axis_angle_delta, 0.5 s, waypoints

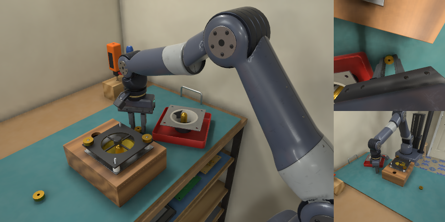R 622 36 27, -1 0 -100, 79 62 -1, 25. Camera 67 421 511, 62 -58 -53, -68 -73 0

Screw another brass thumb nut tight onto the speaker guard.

position: -0.3 0.9 10.8; rotation: 0.01 -0.01 1.00 33.0; gripper: 0.0
